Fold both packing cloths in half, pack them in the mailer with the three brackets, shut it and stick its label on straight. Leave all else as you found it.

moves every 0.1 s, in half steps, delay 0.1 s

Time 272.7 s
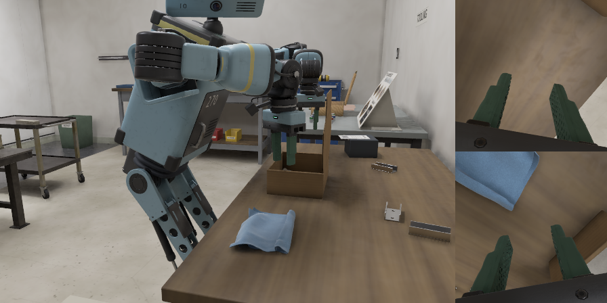C514 R538564476504600501451501587043e468500440 L579564593500600497400500500043e579495670

R527504457501530491505 L551504518494484500504
R532506457503532490500 L556504514494484500500
R534506458503532490500 L556506510493484498503e495502510
R539504461501530491500 L556508508495482498500
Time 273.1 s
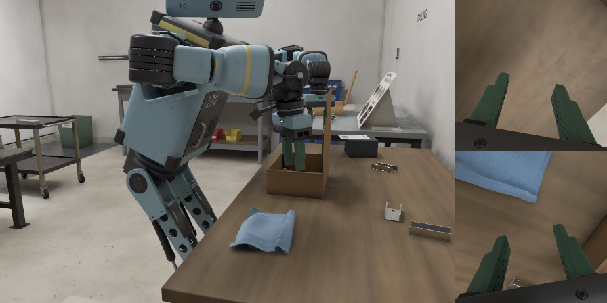C514 R543565467511599501473502596048e466501439 L590564597501600492401500488047e577497676

R544502463500530489504 L558508507493482498500
R548504466500530489500e522494503 L556508504493484498500
R551506470503530490500 L555506500493484498504
R553506471503532490500 L551506495493484498500
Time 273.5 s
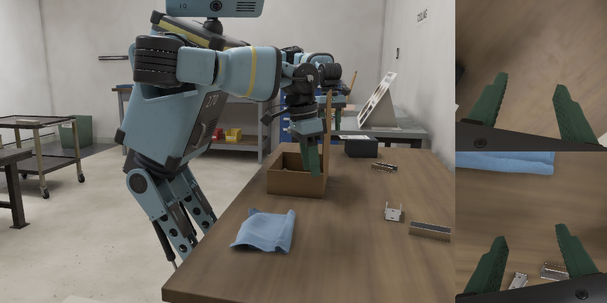C514 R553566459518598498496502600052e469501440 L602566598503599488403500475050e577498677

R555510475500532489503 L550508491493484498500
R562510476497530486500 L557508482492482496500
R570514476497528486500 L563514474492480496500
R580522474497526484500e558504514 L566522464492482496500
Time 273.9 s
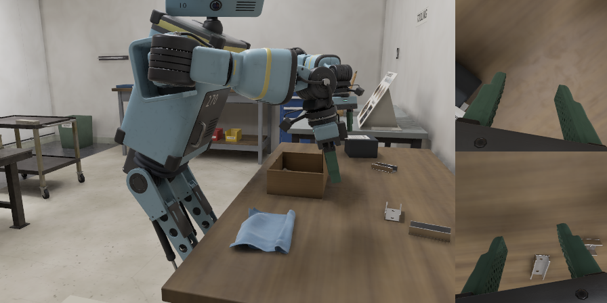C514 R565568453525597494519501598055e477501441 L614568596506598483407500463054e578500674

R588528473494524483500e564508518 L567526455492482494503
R589530477492524484500e567512523 L563530449492482494500
R589532482493522486505e574518529 L556528442492484494500
R590536485495522485500e576522535 L547532435494484494500
